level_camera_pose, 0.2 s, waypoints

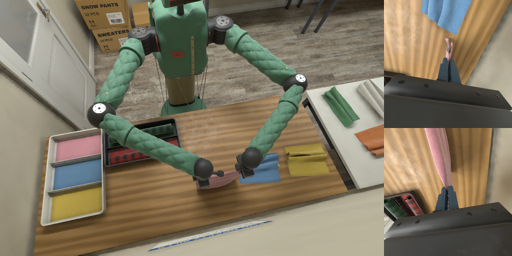R 52 1036 199, 0 100 -1, 21 -1 -98, 4. L 262 1036 245, 1 100 -1, 22 -1 -98, 4. Base. Camera 1272, 1 90 43, 100 -1 0
R513759300500600499521499402004 L565759311501600499522499402004 B500500500

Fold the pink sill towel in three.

R512762307500600497521497402004 L564762318501600497522497402004
